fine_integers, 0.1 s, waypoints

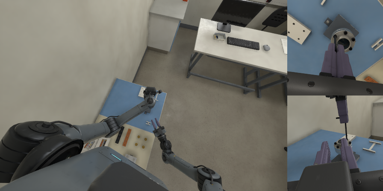R 308 -20 181, 61 79 0, 79 -61 0, 24. L 444 97 183, 0 -1 -100, -78 -63 0, 4. Base. Camera 207 25 1013, 29 16 -94, 47 -88 0
30842,-2007,18094,-16788,-8182,-16759,2374,44363,9709,18319,28290,-13538,17,445,0,0,0

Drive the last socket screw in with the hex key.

30873,-1944,18088,-16795,-8182,-16762,2374,44398,9682,18315,22327,-22048,-32,5,-39,55,4
